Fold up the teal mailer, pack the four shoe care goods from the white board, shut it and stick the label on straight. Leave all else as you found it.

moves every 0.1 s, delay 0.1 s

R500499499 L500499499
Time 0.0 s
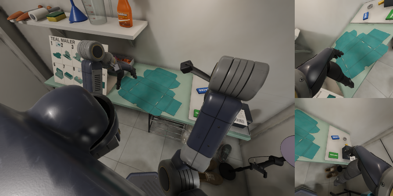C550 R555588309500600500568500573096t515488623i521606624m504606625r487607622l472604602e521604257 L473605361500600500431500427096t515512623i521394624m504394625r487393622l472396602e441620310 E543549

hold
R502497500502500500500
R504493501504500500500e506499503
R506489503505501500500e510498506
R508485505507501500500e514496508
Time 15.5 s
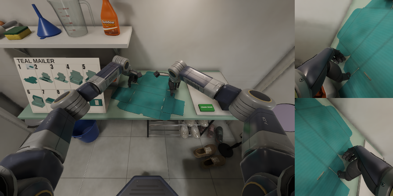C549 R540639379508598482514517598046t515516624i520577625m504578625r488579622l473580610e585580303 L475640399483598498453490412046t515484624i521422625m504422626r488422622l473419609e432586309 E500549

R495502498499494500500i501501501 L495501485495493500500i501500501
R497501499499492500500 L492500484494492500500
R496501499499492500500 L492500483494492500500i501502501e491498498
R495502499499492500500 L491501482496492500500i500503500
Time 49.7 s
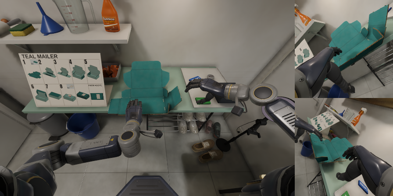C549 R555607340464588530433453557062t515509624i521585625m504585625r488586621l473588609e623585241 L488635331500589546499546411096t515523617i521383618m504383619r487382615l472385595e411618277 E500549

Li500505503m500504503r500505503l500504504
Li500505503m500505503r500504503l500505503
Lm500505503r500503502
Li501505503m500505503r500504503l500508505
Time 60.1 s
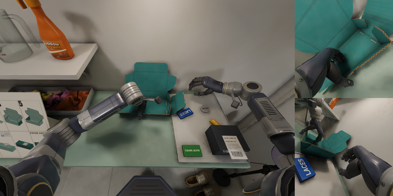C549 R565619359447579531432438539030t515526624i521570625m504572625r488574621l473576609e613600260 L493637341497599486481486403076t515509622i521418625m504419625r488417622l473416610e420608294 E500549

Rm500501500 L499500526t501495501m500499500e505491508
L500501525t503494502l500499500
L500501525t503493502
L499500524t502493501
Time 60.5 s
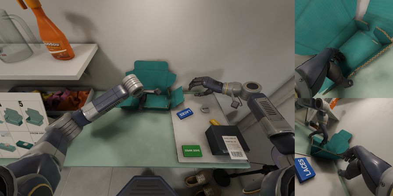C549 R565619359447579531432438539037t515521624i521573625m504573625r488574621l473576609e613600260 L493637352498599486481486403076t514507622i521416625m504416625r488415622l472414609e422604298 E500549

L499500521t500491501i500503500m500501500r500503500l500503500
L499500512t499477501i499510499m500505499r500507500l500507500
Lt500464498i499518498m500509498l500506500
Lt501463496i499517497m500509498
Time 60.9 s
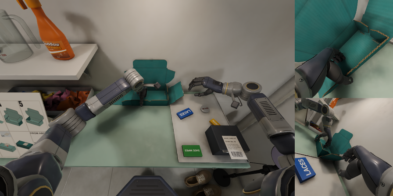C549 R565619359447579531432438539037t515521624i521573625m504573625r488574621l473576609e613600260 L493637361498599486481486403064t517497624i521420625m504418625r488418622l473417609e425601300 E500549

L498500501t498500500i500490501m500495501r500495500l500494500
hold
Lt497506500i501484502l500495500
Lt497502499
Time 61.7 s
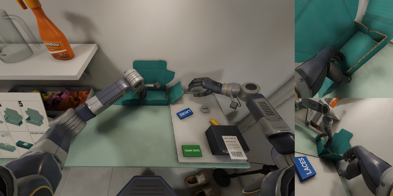C549 R564620360446579531432438539037t515521624i521573625m504573625r488574621l473576609e612601261 L493638362498599487481486403063t515494624i521416626m504416625r488416622l473413609e425602300 E500549

R474506505501496502500e492503513 Lt499496500
R471492503501496501500e497498511 Lt500495501i500499500
R472485502501497501500e498497510 Lt500494501
R472485502500498500500e498496509
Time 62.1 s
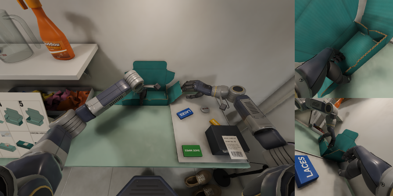C549 R554627362442576528431435533037t515521624i521573625m504573625r488574621l473576609e608604266 L494639362498599488481488403062t514493624i521417625m504416625r488416622l473413609e425603300 E500549

R472489501499498498500e498495510 Lt501494500
R471492501499498498500e498494511 L499505499t501494500
R471494501499497497500
R473496501498495494500 Lt501493500
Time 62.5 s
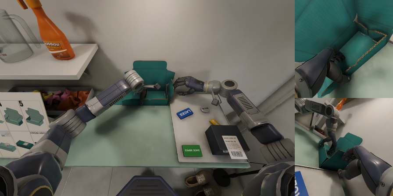C549 R544622363442577526429436531037t515521624i521573625m504573625r488574621l473576609e607602271 L494639362498599488481488403061t514492624i521416625m504416625r488416622l473413609e425603300 E500549

R475498502497494490500i500501501
R479502502496492487500 Li500499500
R482505501495491486500 Lt501492500
R484508501496491485500i500504501e491473527
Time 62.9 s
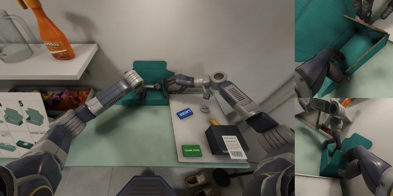C549 R532621364451586517419448527036t515521624i521570625m504573625r488574621l473576609e606594280 L493639362498599488481488403061t514492624i521416625m504416625r488416622l473413609e425603300 E500549

R487512501496492484500i501504501e489474526
R490515501497492484500i501504500e485479525 Lt502491500
R492517502497491484500i501504500e481482524 Lm501499501
R496517503498490484500e479483523
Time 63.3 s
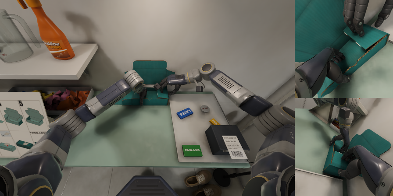C549 R528626364470595506406470518037t515521624i521573626m504573625r488574621l473576609e601584291 L494638362498599488481488403061t514492624i521416625m504416625r488416622l473413609e425603300 E500549

R500518504499490484500i499500500m500501501 Li500499501
R503520506499489485500i499498500
R503519505499490486500m500500501 Lt501490501
R502512503500494491500i500498500 Lt501490500
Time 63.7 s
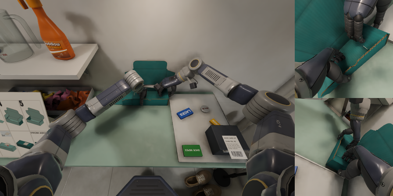C549 R528634366492600501400492503039t515521624i521575626m504574625r488574621l473576609e592578300 L494638362498599488481488403061t515491624i521416626m504416625r488416622l473413609e425603300 E500549

hold
hold
R501500500500500500500m500499500
Rt500504500r500496500l500496500 Lm499500500
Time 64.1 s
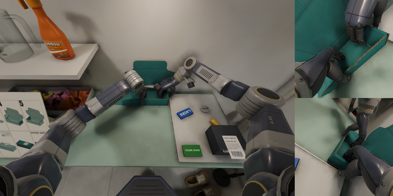C549 R529637367500600500400500498038t515521624i521574626m504574626r488574621l473576609e588577303 L494638362498599488481488403060t515491625i521416626m504415626r488416622l473413609e425603300 E500549

R501501502500499501500t500505500l500495500 Li499500499
R503501503500498502500t500505500r500496500l500495500
R504501503500498502500t500504500r500496500l500495500 Lm500501500
R504501503500498502500t500504500r500496500l499495500 Lt501490500
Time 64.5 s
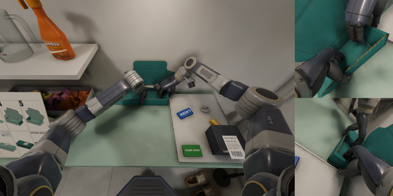C549 R529637367499600500400499496034t515525624i521574626m504574626r488571621l473571609e588577303 L494639362498599488481488403061t515491625i521415625m504415625r488416622l473413609e425603300 E500549

R503500502500499503500t500504500r500501500l500495500 Li500501500
R502499501500500503500t500504500l500495500
R502499500500500503500t500504500l500495500 Lt501489499
R502499500499500503500t500504500l500496500
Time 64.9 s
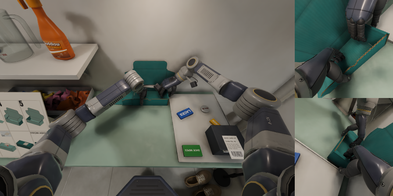C549 R530637368495600500400495494030t515529625i521574626m504573626r488571622l473565609e587579303 L494639362498599488481488403061t515491625i521415625m504415625r488416622l473413609e425603300 E500549

R502499500499500503500t500504500l500501500
R502498500500500503500t500504500l500501500 Li500501501
Rt500504500 Lm500501501
Rt500504500 Li500501501
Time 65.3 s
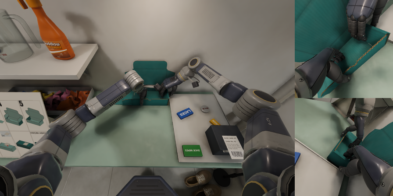C549 R531636368490600500401490494026t515533625i521574626m504574626r488571621l473565609e587580302 L494639362498599488481488403060t515491624i521416625m504416625r488416622l473413609e425603300 E500549

Rt500504500
Rt500504500 Li500501500m500502501
Rt500504500
Rt500507497i500494499m500497499l500504500 Lt500488500
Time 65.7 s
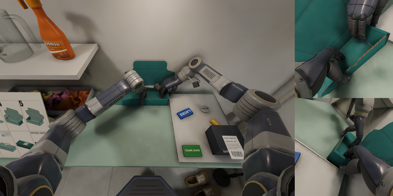C549 R531636368490599500401490494022t515537625i521574626m504574626r488571621l472565609e588580302 L494638362498599488481488403060t515491624i521416626m504416625r488416622l473413609e425603300 E500549

Rt502520491i500486497m500493498r500498500 Lm500501500
Rt504531483i499479494m500489496r500496499
R499498500500500501500t504532482i499480494r500495499
R497496500500500503500t504529484m500494499r500496499l500498500
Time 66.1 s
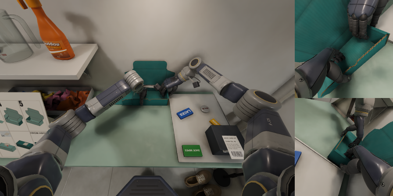C549 R532637368490600500401490494008t516544622i521566624m504567624r488570621l473569609e588580302 L493638362498599488481488403060t515491624i521416626m504416625r488416622l473413609e425603300 E500549

R496495500500500504500t504526485r500497500
R497495500500500504500t504526485m500496499r500497500 Lt501487499i501501500
R497495500500499504500t504527485i500486496m500495499l500498500
R497494499500499504500m500495498r500497500
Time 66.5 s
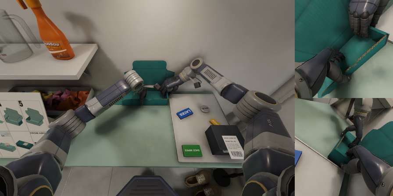C549 R532636368487599500401487495004t516546622i520565624m504565624r488565621l473567609e588581302 L493638362498599488481488403060t514491624i521416625m504416625r488416622l473413609e425603300 E500549

Ri500485495l500498500
Rt504527485i500484495m500493498r500497499l500498500
Rr500496499 Lt502486499
hold
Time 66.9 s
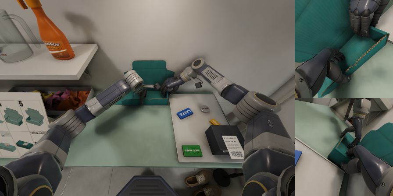C549 R532636368484599500402484494003t516547622i521565625m504565624r487564621l473565609e588582301 L493638362499599488481488403060t515491624i521416625m504416625r488416622l473413609e425603300 E500549

Rm501494497l500501500 L500505499
R498497499 L504498497
R500497499 L508489496t501486500
R501498499500500501500r501496499l500499500 L514479496t502487500m500499500e509485512
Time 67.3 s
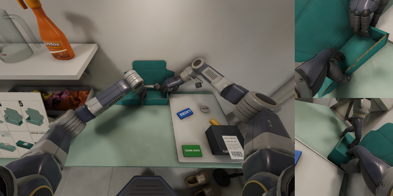C549 R532636368484599499402484494003t516546622i521565625m504564624r487564621l473566609e588581301 L494638361498599488481487403058t514490624i521416625m504417625r488416622l473413609e425602300 E500549

L517471497t502490500i500499500m500499500
L519469497
Rt503526486m500493497 L520470496t501495499
L514479497t501497499
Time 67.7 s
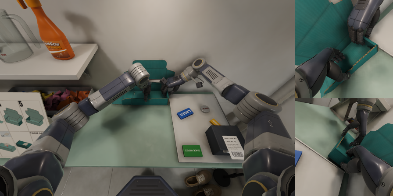C549 R532635368483599499402483494003t516547622i522565625m505565624r488564621l473566610e588581301 L500628360498599487481486403052t516483625i521416625m504416625r488416622l473413609e430596304 E500549

Lt499505500
L500498498t499510500
Lt499510500
hold
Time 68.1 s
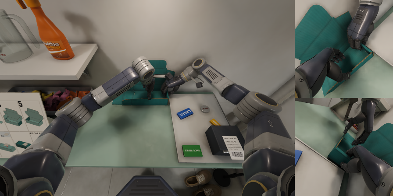C550 R532635368483599499402483494003t516547622i522565625m504565624r488564621l473566610e588581301 L504623359498599486481486403053t516484624i521416625m504416625r488416622l473413609e433593306 E500549

hold
Rt502525486m500492496r500495498 L503500494508499499500t500491500i500508500m500508500r500507500l500507500
L507501489516498498500t500487500i500512500m500512500r500512500l500512500
L508501486519498498500i500512500m500512500r500512500l500511500
